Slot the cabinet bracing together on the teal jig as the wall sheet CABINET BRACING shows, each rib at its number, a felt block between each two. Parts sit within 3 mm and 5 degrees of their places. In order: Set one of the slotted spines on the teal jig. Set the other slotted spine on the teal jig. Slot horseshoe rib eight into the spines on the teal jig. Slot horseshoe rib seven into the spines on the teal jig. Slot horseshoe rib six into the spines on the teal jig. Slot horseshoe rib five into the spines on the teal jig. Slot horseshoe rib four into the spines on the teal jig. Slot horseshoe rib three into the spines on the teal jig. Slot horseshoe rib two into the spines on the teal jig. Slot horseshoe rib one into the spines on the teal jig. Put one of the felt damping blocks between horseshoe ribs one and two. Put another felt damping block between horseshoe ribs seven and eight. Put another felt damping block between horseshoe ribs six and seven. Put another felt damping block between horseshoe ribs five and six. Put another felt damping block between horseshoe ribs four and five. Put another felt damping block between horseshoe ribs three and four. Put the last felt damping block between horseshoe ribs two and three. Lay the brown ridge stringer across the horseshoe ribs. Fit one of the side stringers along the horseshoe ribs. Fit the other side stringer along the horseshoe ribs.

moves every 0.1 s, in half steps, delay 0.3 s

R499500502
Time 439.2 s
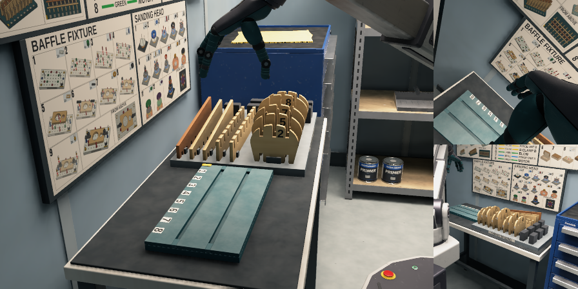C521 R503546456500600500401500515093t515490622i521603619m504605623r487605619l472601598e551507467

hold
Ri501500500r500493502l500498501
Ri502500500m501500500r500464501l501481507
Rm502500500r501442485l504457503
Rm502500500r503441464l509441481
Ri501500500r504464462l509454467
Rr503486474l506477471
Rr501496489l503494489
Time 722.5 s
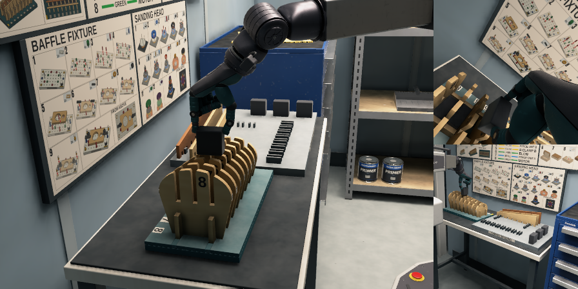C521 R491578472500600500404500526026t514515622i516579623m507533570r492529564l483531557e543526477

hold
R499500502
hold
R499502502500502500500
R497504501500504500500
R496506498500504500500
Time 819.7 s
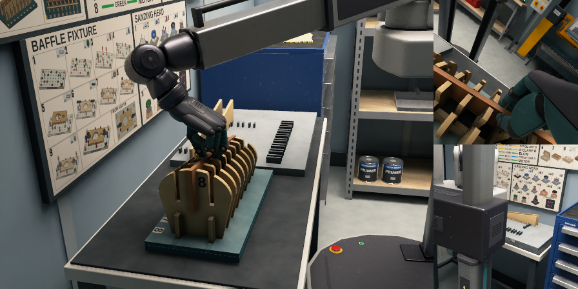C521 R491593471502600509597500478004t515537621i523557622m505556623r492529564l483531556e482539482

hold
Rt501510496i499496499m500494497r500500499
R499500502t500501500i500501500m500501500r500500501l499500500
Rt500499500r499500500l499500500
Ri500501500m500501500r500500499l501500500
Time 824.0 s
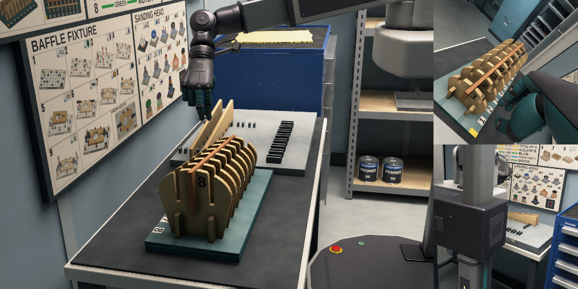C521 R487588530500600500479500402017t515532622i524563623m506564623r492532578l482532571e513533560

R493510547502536501500
R491510546501536503500
R494512545500534500500
R496512546500534500500
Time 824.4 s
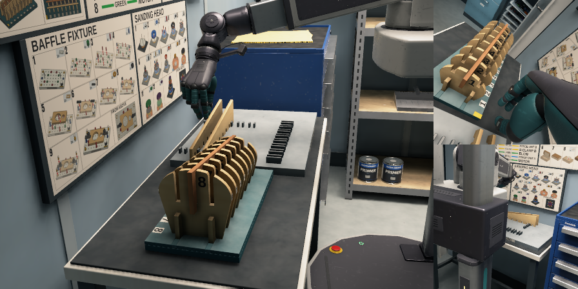C521 R486590540501600500454500411017t515532622i524563623m506564623r492532578l482532571e520535567

R495512548502534501500
R495512548502534501500
R493512547502534501500
R491510548500534500500
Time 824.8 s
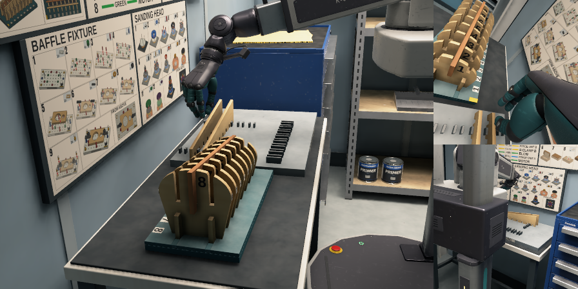C521 R485593551500600500432500427017t515532622i524563623m506564623r492532578l482532571e525537573

R491510546500536500500
R491510546502536501500
R491512546502534501500
R492514544502534501500
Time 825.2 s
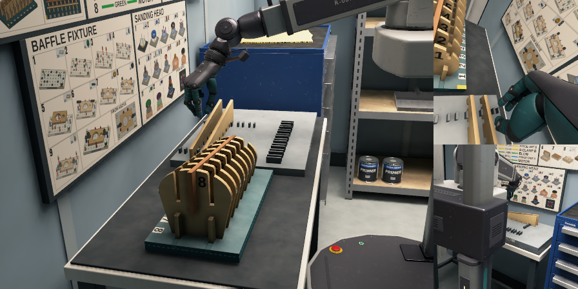C521 R483595561500600499414500448017t515532622i524563623m506564623r492532578l482532571e529539577

R498514545502534501500
R505512550500534500500
R509510550500536500500
R513510547503536499500
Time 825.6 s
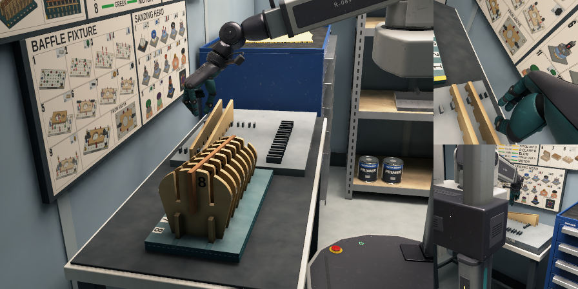C521 R482598571500600500404500473017t515532622i524563623m506564623r492532578l482532571e532541580

R514512545503532499500
R514514545502530501500
R512512540501526498500
R508510534501522498500
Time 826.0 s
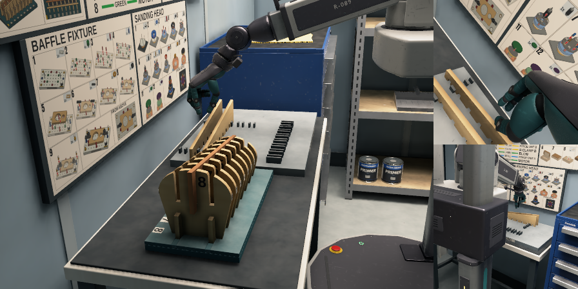C521 R485600581500600500400500499017t515532622i524563623m506564623r492532578l482532571e536542582

R505508530503520499500
R506506526502518501500
R506508522500512500500
R505510519501508498500
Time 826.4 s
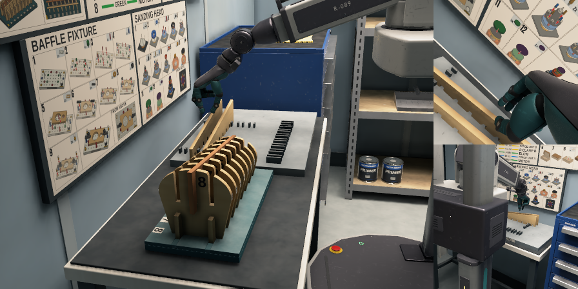C521 R487603589500600500402500517017t515532622i524563623m506564623r492532578l482532571e538544584

R505510515501506498500
R504508510500504500500
R501504507
hold
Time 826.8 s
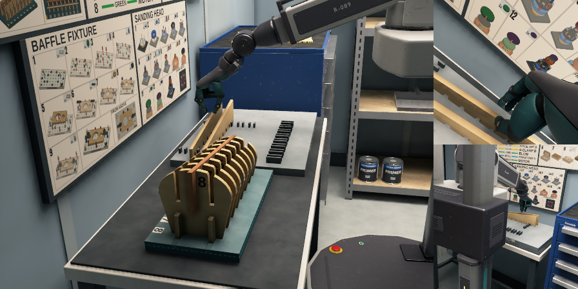C521 R488605593500600500403500525017t515532622i524563623m506564623r492532578l482532571e539546586

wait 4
R498502499
hold
hold
R499504502
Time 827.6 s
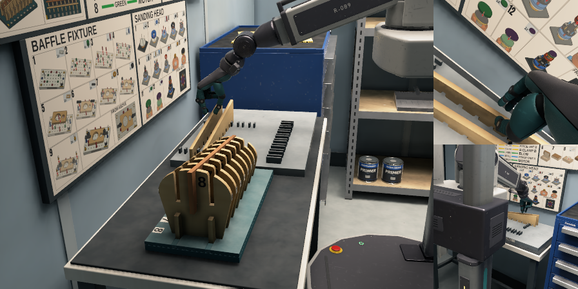C521 R489605594500600500403500525017t515532622i524563623m506564623r492532578l482532571e539546586

R499508502
R499514502
R500516500
R500514500
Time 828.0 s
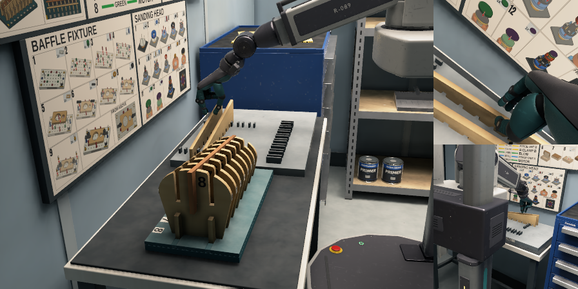C521 R489606594500600500403500525017t515532622i524563623m506564623r492532578l482532571e539547586

R497512501
R497510501
R499506502
hold
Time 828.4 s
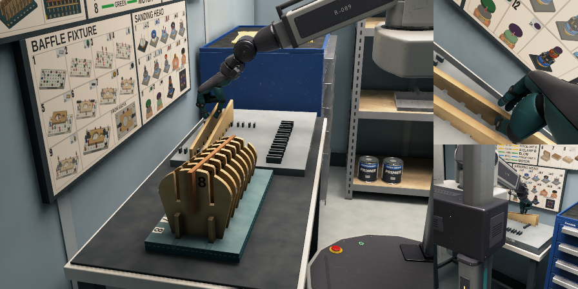C521 R489609594500600500403500525017t515532622i524563623m506564623r492532578l482532571e539549586

hold
R500502500
R500504500t500501500i500498500m500498500
Rt500504500i500495499m500494500
R497502501t500504500
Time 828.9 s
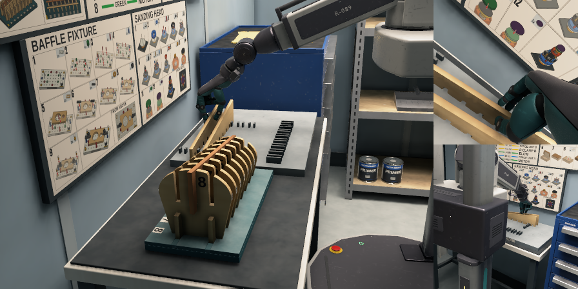C521 R489610594500600500403500525017t515532622i524563623m506564623r492532578l482532571e539550586

Rt500504500i500496499m500494499
Rt500504500i500499500m500494500
Rt500499500m500499500
R499500502
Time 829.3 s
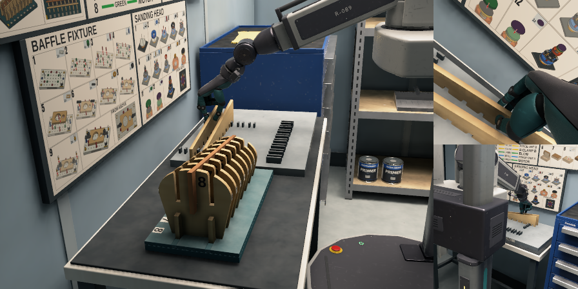C521 R489610594500600500403500525008t515535622i524559622m506559623r492532578l482532571e539550586

Ri500497499
Ri500495499
hold
Rt501506498i499500500m500497499r500500499
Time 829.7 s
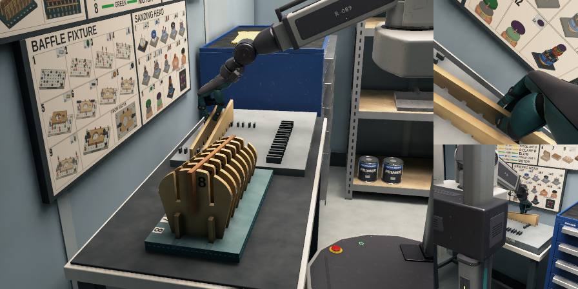C521 R489610594500600500403500525009t515534622i524558622m506557623r492532578l482532571e539550586

Rt502516495i498496499m500492497r500499496l501500497
Rt503524490i498491497m499488494l502499496
Rt503524489i498489496m499488493r500499496
R497496501t503524489i497488496m499486493r500499496l502500496
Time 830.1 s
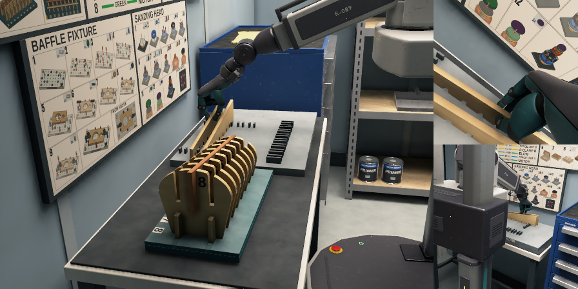C521 R489610594500600500403500525006t515535622i524556622m506556623r492532578l482532570e539550586

R498490499r500499496l502500496
R500482500r500499496l501499496
R499476502i499489496r500499496l501499496
R495472502
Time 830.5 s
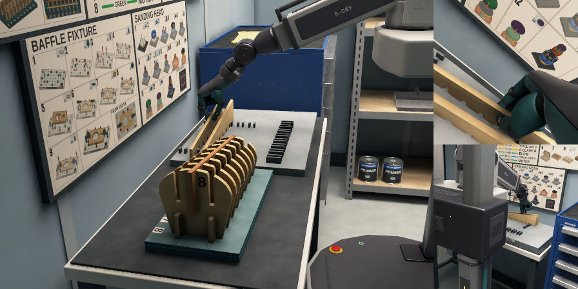C521 R488610594500600500403500525004t515537622i523555621m509555622r492530573l483531565e539550586

R490466502t503525488r500499496l500500497
R486460503
R481454505i497490496m496486493r500499496
R481454505r500500496l500501499
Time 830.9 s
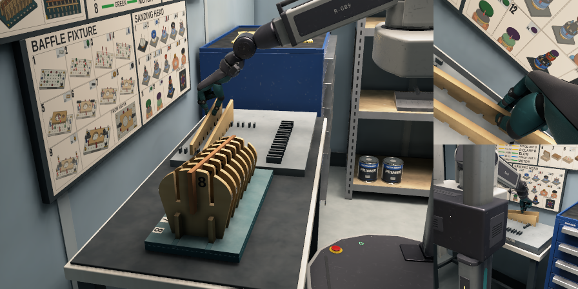C521 R488604594500600500403500525003t516536622i524555621m509555623r492529569l484530560e538545586

R481454505
R483460504
R485466505
R490474502
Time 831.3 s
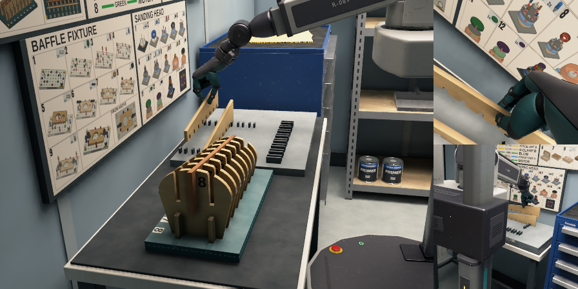C521 R484594594500600500403500525003t516537622i523555621m509555623r492528565l483531557e535536587

R492482503
R495492502
hold
hold
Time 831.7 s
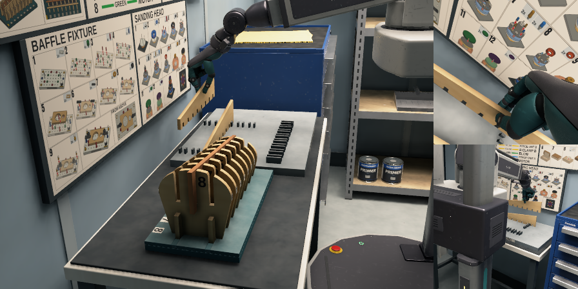C521 R482587595500600500403500525003t516537622i523555621m509555623r492529565l483531557e533532587

R499498497500498500500
R500496496500494500500i499490497m496485492r500500498l501500500
R500494489500490500500
R501494483500486500500
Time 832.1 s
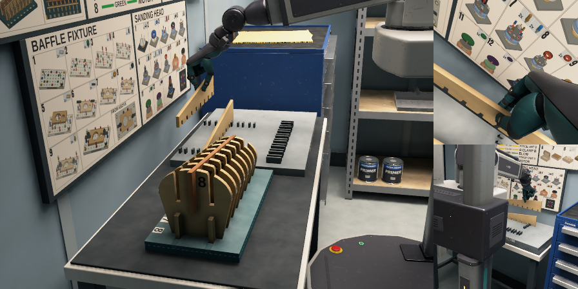C521 R481587595500600500403500525003t516537622i523555621m509555623r492529565l483531557e533531587

R500492478500480500500m500489494
R498488473500476500500
R499488467500472500500
R500490463498470499500
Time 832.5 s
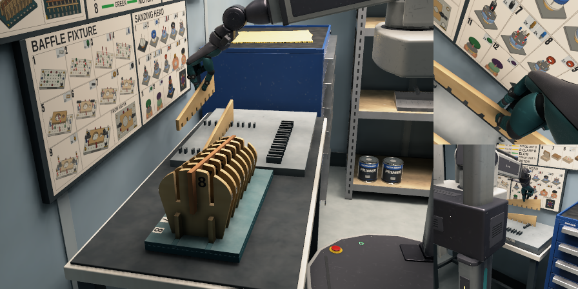C521 R482585591500600500401500516003t516537622i524555621m504554622r492528564l483531557e534530586

R502490464498468499500
R500488465498466499500
R500486465498468499500
R498484462497468501500t501525489m500488494
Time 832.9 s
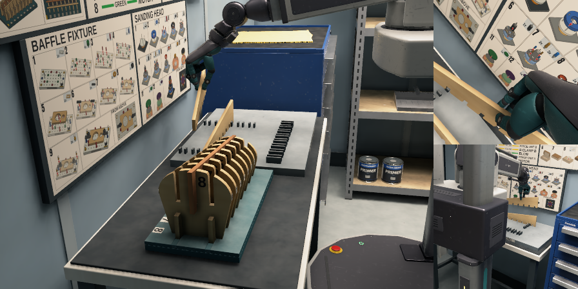C521 R482583584500600501400500494003t516537622i524555621m505555623r492528564l483531557e533528585

R500486459497466501500
R503488456500466500500
R503490456500468500500
R503492456498468499500
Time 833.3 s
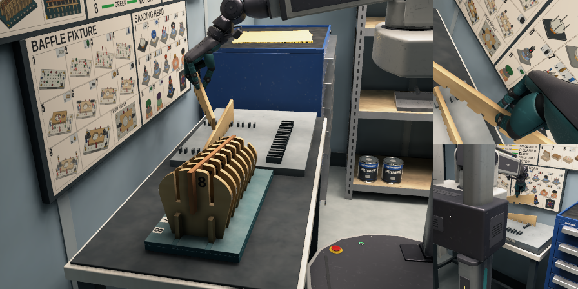C521 R482580575500600500405500469003t515537622i524555621m505555623r492528564l483531557e532526583

R503496458498466499500
R502496455501466498500
R502494455501468498500
R502492453498468499500
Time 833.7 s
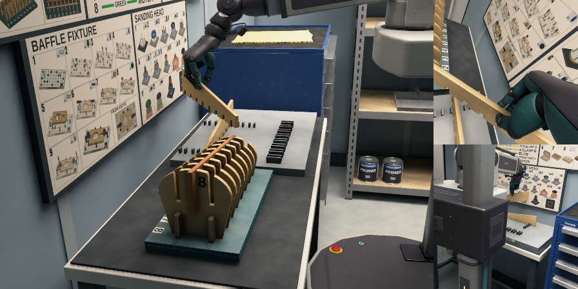C521 R483578565499600501416500446003t515537622i524555621m505555623r492528564l483531557e529524579

R504492454498466499500
R506492455498468499500
R504494454500468500500
R502496453500466500500
